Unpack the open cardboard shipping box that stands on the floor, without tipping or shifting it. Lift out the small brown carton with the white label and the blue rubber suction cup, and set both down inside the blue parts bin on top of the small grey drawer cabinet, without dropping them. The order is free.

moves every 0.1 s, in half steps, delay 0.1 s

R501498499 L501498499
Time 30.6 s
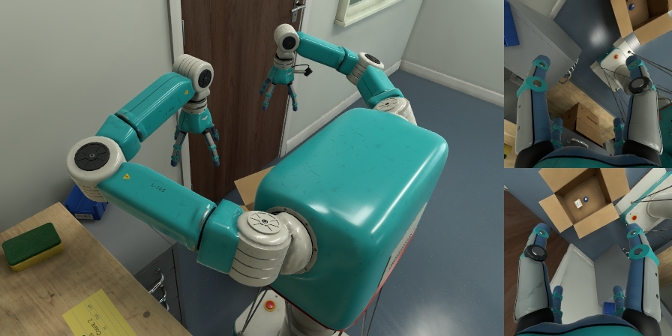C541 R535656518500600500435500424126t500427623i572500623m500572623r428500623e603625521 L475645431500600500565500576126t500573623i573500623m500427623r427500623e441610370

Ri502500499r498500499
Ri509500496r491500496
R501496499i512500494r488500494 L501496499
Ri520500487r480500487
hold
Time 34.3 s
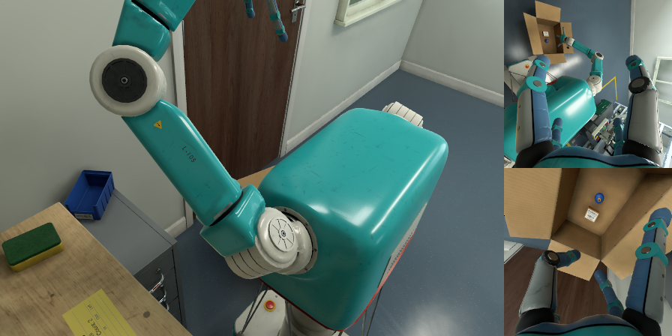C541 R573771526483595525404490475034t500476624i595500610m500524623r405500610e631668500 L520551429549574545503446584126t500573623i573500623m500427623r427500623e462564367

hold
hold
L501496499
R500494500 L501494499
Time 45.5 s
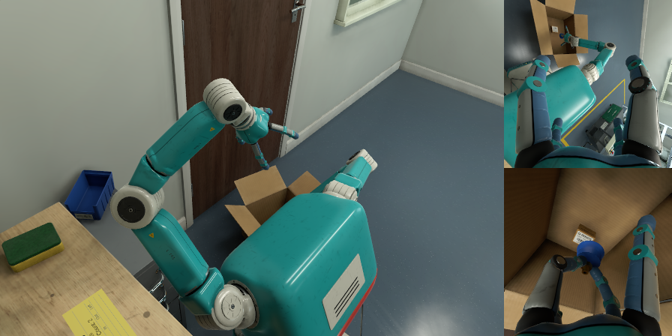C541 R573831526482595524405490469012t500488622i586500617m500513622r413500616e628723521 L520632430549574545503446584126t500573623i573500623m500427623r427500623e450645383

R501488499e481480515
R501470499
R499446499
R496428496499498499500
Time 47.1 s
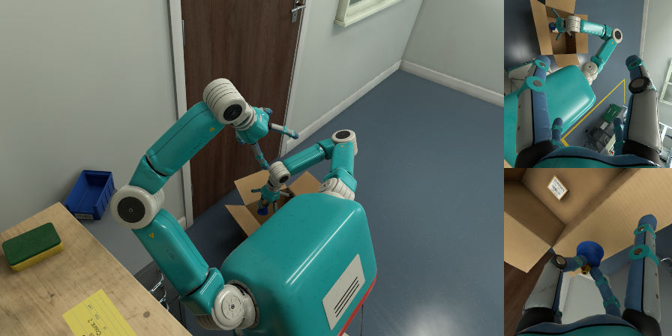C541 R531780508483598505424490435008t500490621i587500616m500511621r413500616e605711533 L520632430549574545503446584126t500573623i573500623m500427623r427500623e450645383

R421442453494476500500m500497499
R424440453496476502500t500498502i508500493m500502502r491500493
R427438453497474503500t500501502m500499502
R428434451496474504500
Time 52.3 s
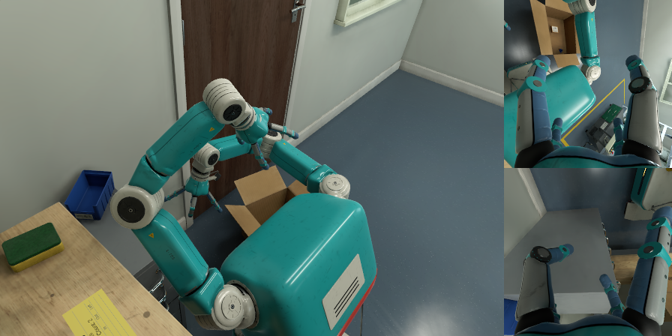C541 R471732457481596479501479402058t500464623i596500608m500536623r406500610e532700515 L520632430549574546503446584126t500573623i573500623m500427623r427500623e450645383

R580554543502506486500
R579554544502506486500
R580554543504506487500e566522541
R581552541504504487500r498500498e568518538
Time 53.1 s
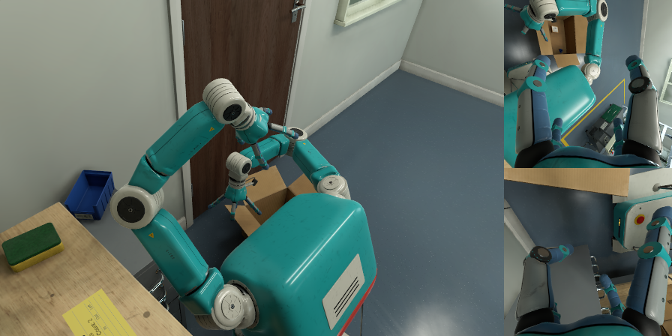C541 R505755475498599484489483402058t500464623i596500608m500536623r407500612e558709530 L520632430549574546503446584126t500573623i573500623m500427623r427500623e450645383

R583548546502506486500
R584546544502506486500r498500498
R587546544502506486500
R586544543504504487500r498500498
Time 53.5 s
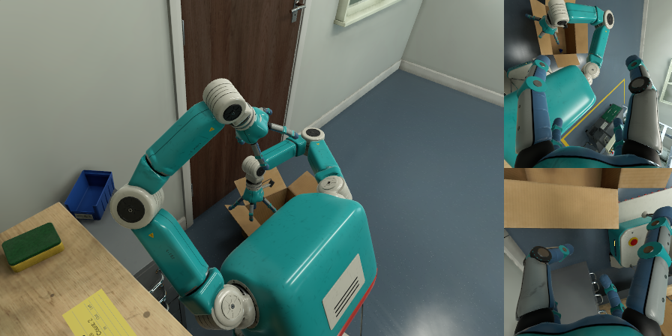C541 R524766485506599485482486403058t500464623i596500608m500536623r409500613e577711535 L520632430549574545503446584126t500573623i573500623m500427623r427500623e450645383

R586544543504504487500
R586542545502506486500
R584540547502506486500
R586538545504506487500
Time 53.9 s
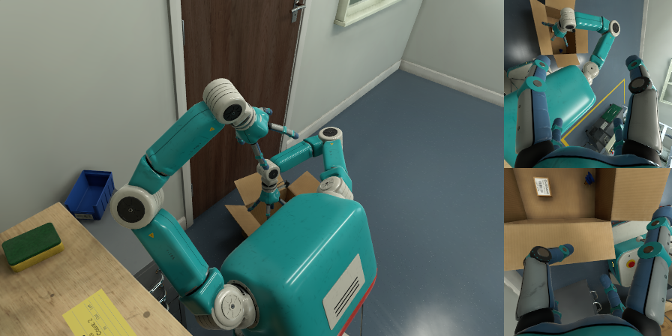C541 R543776495516598486477490403059t500464623i596500608m500536623r410500614e596709534 L520632430549574545503446584126t500573623i573500623m500427623r427500623e450645383

R586538545504506487500
R584544544504506487500
R583554543504504487500
R577564534502504489500e528496490
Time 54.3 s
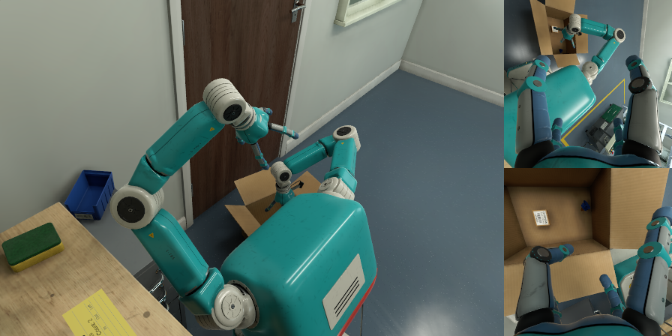C541 R562786505525596487472495404059t500464623i596500608m500536623r410500614e610704531 L520632430549574545503446584126t500573623i573500623m500427623r427500623e450645383

R569572528502504491500e517508494
R558582523504504493500e507526498
R549588517503502494500
R540594512501502496500
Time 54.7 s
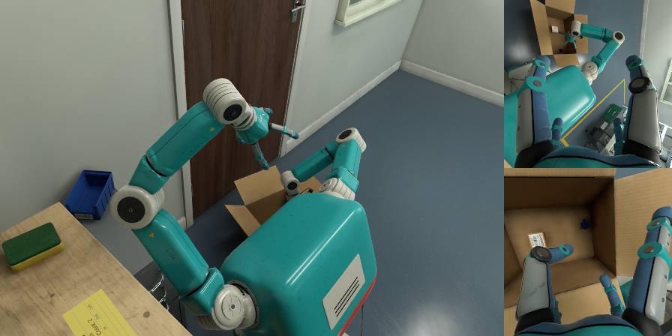C541 R577804511531594488469498405059t500464623i596500608m500536623r410500614e615706530 L520632430549574545503446584126t500573623i573500623m500427623r427500623e450645383

R531598507
R523602505501500499500
R514602502501500499500
R510600498
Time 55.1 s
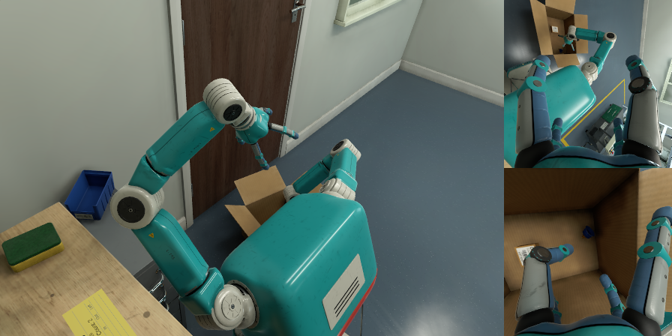C541 R583826513533593488469499405059t500464623i596500608m500536623r410500614e613720529 L520632430549574546503446584126t500573623i573500623m500427623r427500623e450645383

R507594498
R506582497
R506568497
R504550498e481536488
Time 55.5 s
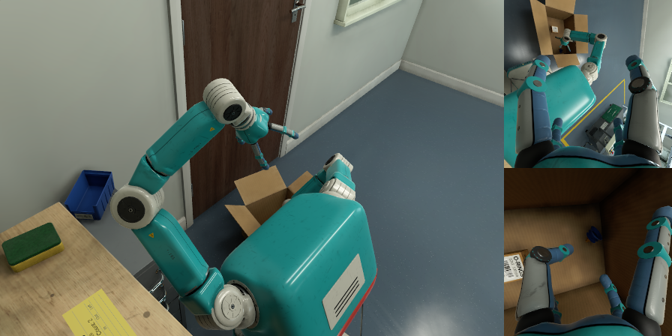C541 R585847512534593488469499405059t500464623i596500608m500536623r410500614e608736526 L520632430549574545503446584126t500573623i573500623m500427623r427500623e450645383

R503534497
R500516500
hold
R500496500
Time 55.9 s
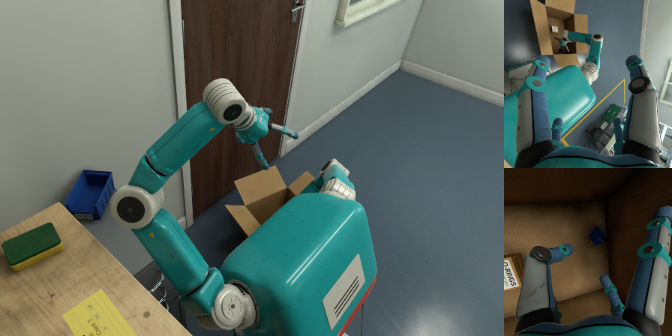C541 R585854512533594488469499405059t500464623i596500608m500536623r410500614e605742524 L520632430549574545503446584126t500573623i573500623m500427623r427500623e450644383

hold
Rt500501500i502500498m500499500r497500498
Ri494500505
hold
Rt500501500i494500505r498500498
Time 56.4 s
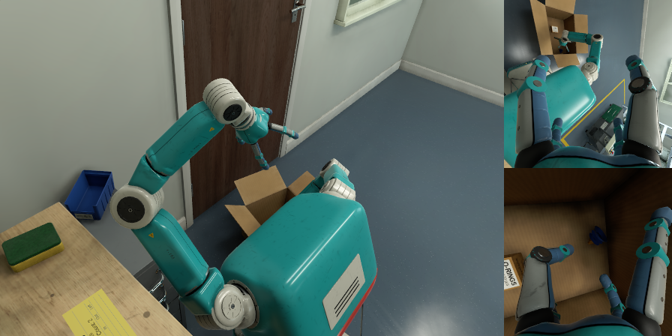C541 R585853512533594488469499405057t500465623i593500611m500535623r408500612e605742524 L520632430549574545503446584126t500573623i573500623m500427623r427500623e450644383

Ri494500505r498500498
Ri494500504r498500498
Ri493500504r498500498
Ri493500504r497500497
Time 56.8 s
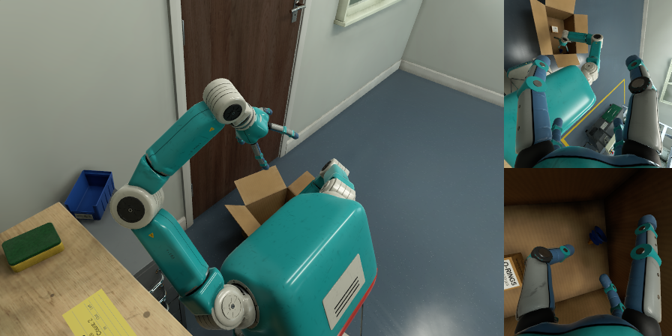C541 R585853512533594488469499405056t500465623i583500618m500535623r406500610e606742524 L520632430549574545503446584126t500573623i573500623m500427623r427500623e450644383

Ri493500504r497500497
Ri493500504r496500497
Ri493500503
Ri493500503
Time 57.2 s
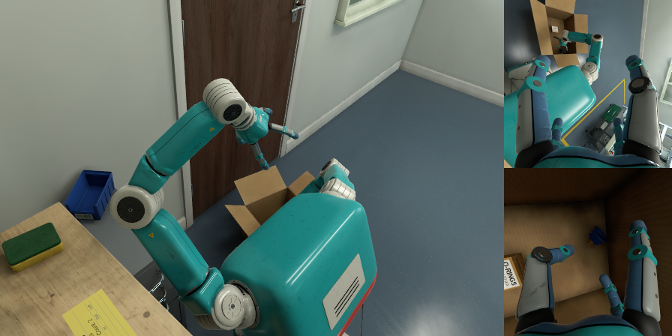C541 R585853512533594488469499405056t500465623i576500622m500535623r402500607e606742524 L520632430549574545503446584126t500573623i573500623m500427623r427500623e450644383

Ri493500503r499500499
Ri503500498r498500498
Ri501500499
Ri493500503
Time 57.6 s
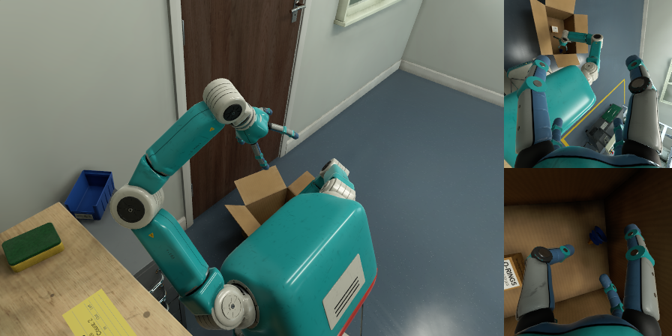C541 R585853512533594488469499405056t500465623i573500623m500535623r400500605e606742524 L520632430549574545503446584126t500573623i573500623m500427623r427500623e450644383

Ri493500503r499500499
Ri493500503r499500499
Ri492500502
Ri492500502r499500499
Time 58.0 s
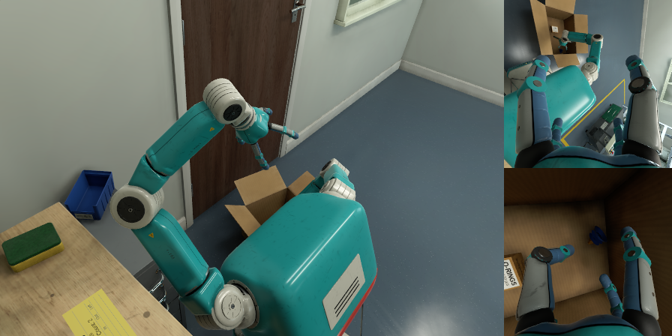C541 R585853512533594488469499405056t500465623i566500627m500535623r399500604e606742524 L520632430549574545503446584126t500573623i573500623m500427623r427500623e450644383

Ri492500502
Ri493500501
Ri495500501
Ri496500500
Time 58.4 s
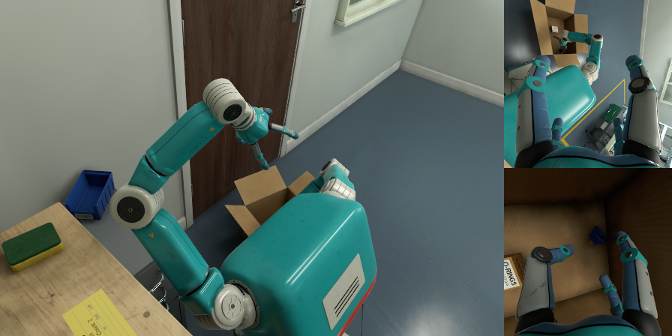C541 R585853512533594488469499405056t500465623i556500629m500535623r399500603e606742524 L520632430549574545503446584126t500573623i573500623m500427623r427500623e450644383

Ri496500500
hold
R501498499i497500500
R507506495501500501500i497500500
R512516492502498504500i497500500
R515520492i497500500
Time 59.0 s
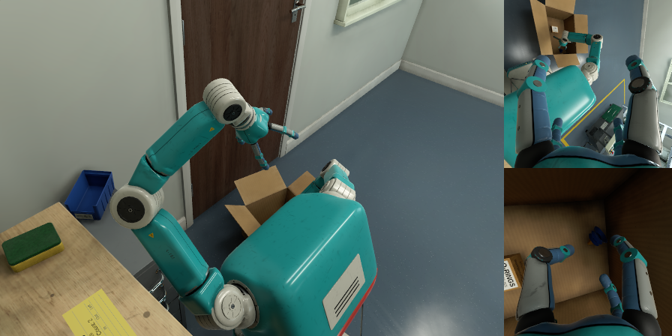C541 R586855511533594489469499405056t500465623i550500629m500535623r399500603e606742524 L520632430549574545503446584126t500573623i573500623m500427623r427500623e450644383

R514520494502498504500i497500500
R512520492502496504500i497500500
R515520492503496503500
R514520494503498503500i498500500
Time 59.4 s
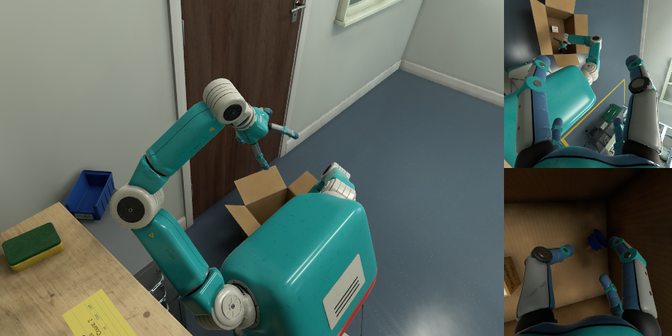C541 R589860510530595490471499404056t500465623i547500629m500535623r399500603e607745522 L520632430549574545503446584126t500573623i573500623m500427623r427500623e450644383

R514520494502498504500
R514520491502496504500
R514518494502496504500i499500499
R508510497
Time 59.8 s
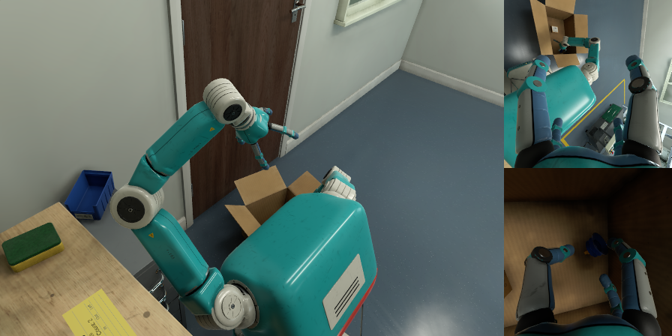C541 R592865508528596492473500404056t500465623i546500629m500535623r399500603e608748520 L520632430549574545503446584126t500573623i573500623m500427623r427500623e450644383

R503502500501500501500i498500499
Ri497500499
hold
Ri497500499
Ri497500499
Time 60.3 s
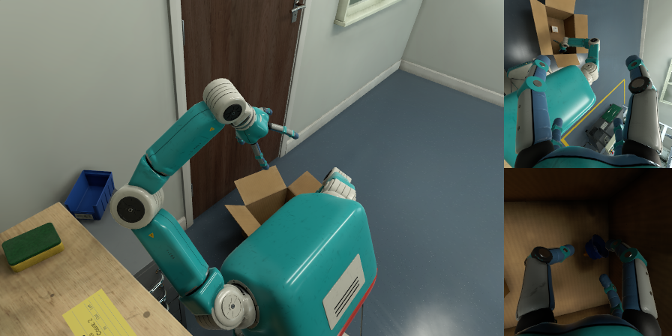C541 R593866508527596493474500404056t500465623i541500627m500535623r399500603e609749519 L520632430549574545503446584126t500573623i573500623m500427623r427500623e450644383

Ri497500499
R499498501i497500499
Ri497500499
Ri497500499
Ri497500499
Ri497500499
R503504497i497500499
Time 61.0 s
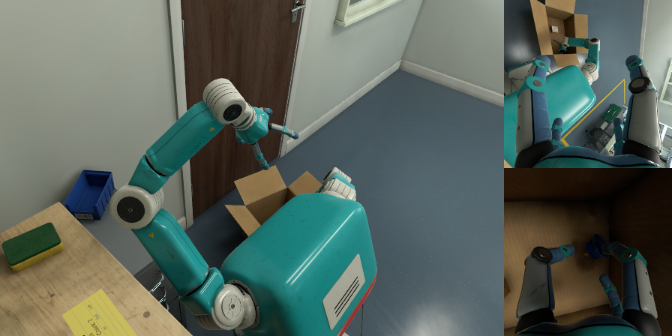C541 R593866508527596493474501404056t500465623i535500625m500535623r399500603e609749519 L520632430549574545503446584126t500573623i573500623m500427623r427500623e450644383

R507512493
R511520491i498500499
R514522491i498500499
R514522491
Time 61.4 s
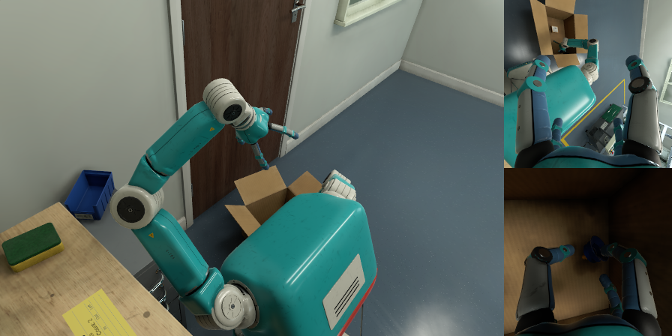C541 R594870507527596493474500404056t500465623i533500624m500535623r399500603e608751517 L520632430549574545503446584126t500573623i573500623m500427623r427500623e450644383

R512522492
R510520495
R507518495
R506516497
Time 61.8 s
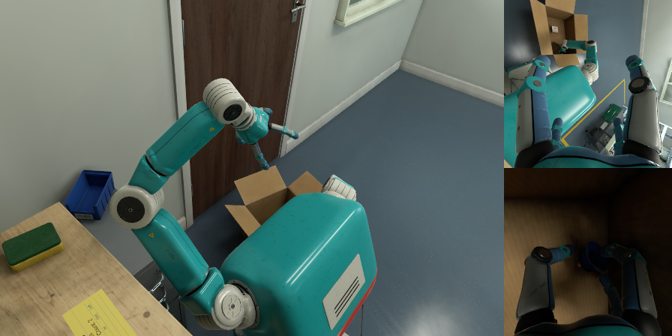C541 R597875505527596493474500404056t500465623i532500623m500535623r399500603e608756514 L520632430549574545503446584126t500573623i573500623m500427623r427500623e450644383

R506516497
R504510498
hold
hold
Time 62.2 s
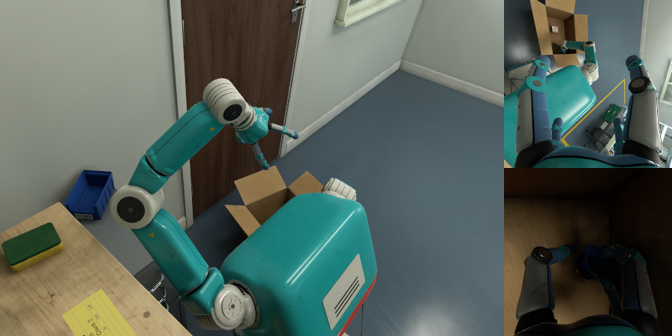C541 R597878505527596493474500404056t500465623i532500623m500535623r399500603e607758512 L520632430549574545503446584126t500573623i573500623m500427623r427500623e450644383

hold
R503500500
R506504497
hold
hold
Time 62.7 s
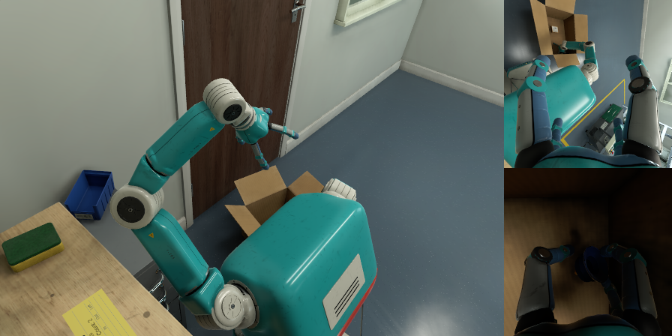C541 R598879504527596493474500404056t500465623i532500623m500535623r399500603e607759512 L520632430549574545503446584126t500573623i573500623m500427623r427500623e450644383

hold
Rt500503502m500497501
hold
Rt500503502m500497501
Rt500504501m500497501
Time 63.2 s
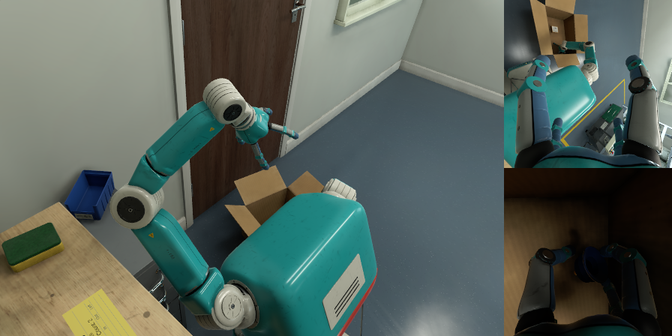C541 R598879504527596493474500404051t500468625i532500623m500533624r399500603e607759512 L520632430549574545503446584126t500573623i573500623m500427623r427500623e450644383

Rt500506501m500497501
Rt500507500m500497501
Rt500508499m500497501
Rt500509498m500496500
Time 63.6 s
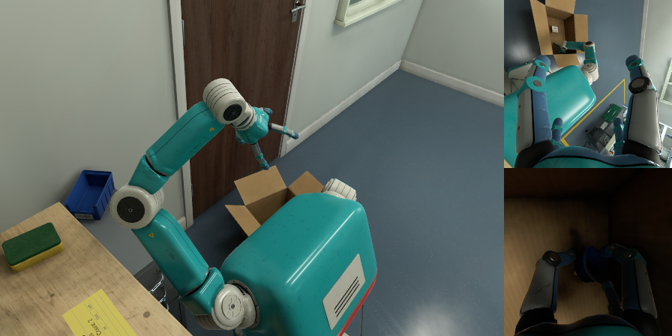C541 R598879505527596493474500404042t500475626i532500623m500530625r399500603e607759512 L520632430549574545503446584126t500573623i573500623m500427623r427500623e450644383

Rt500508498m500496500
Rt500508498m500495499
Rt500508498
Rt500508498m500494499
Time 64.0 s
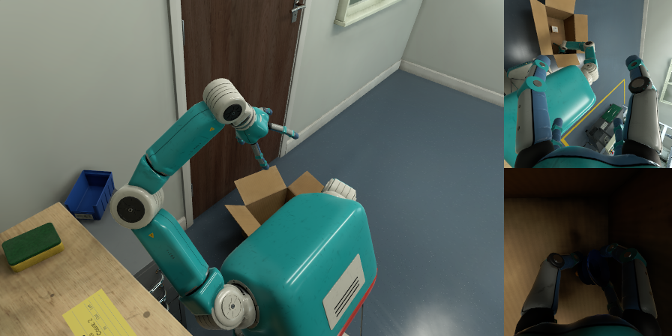C541 R598879505527596493474501404035t500482625i532500623m500530626r399500603e607759512 L520632430549574545503446584126t500573623i573500623m500427623r427500623e450644383

R500496500t500508497
R496486502t500509497
R490476505t500510496
R483466509
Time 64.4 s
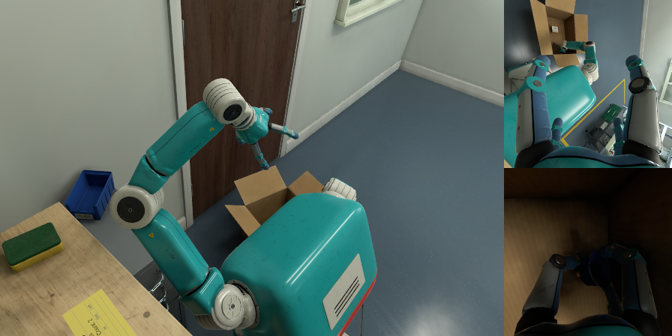C541 R597877505527596493474501404034t500485624i532500623m500533627r399500603e608757513 L520632430549574545503446584126t500573623i573500623m500427623r427500623e450644383

R481460509
R481458509
R482460508
R485462508
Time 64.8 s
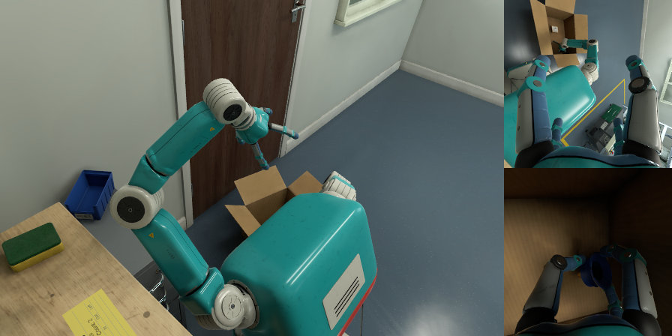C541 R593869507527596493474501404034t500486624i532500623m500534627r399500603e608752516 L520632430549574545503446584126t500573623i573500623m500427623r427500623e450644383

R486468506
R490480505
hold
hold
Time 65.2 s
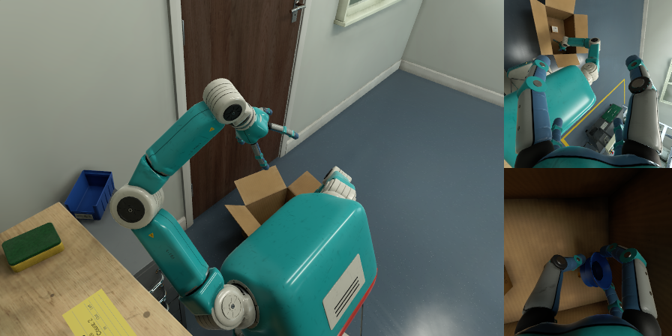C541 R591864508527596493474501404034t500486624i532500623m500534627r399500603e609748519 L520632430549574545503446584126t500573623i573500623m500427623r427500623e450644383

hold
Re488498508
Re474492514
Re467488516
Re465490514
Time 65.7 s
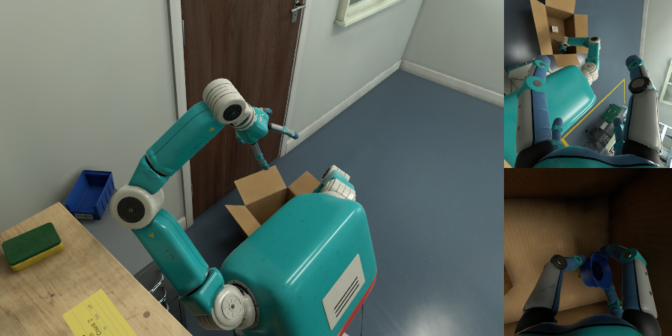C541 R591864508527596493474501404034t500486624i532500623m500534627r399500603e606747521 L520632430549574545503446584126t500573623i573500623m500427623r427500623e450645383

R500498497e464490513
Re461492513
Re461492510
Re461492510
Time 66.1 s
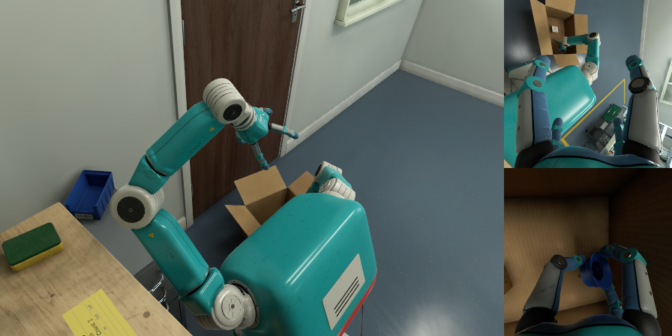C541 R591864508527596493474501404034t500486624i532500623m500534627r399500603e598745524 L520632430549574545503446584126t500573623i573500623m500427623r427500623e450645383

R499490501e469488510
R497472503e488476513
R495452506
R493438505
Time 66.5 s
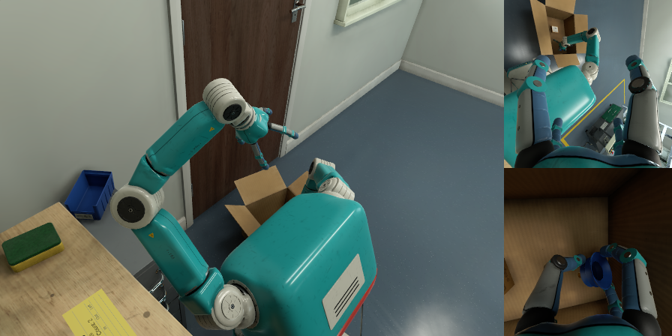C541 R590862508527596493473501404034t500486624i532500623m500534627r399500603e593741527 L520632430549574545503446584126t500573623i573500623m500427623r427500623e450645383

R488422508
R485406511
R485396511
R482392511
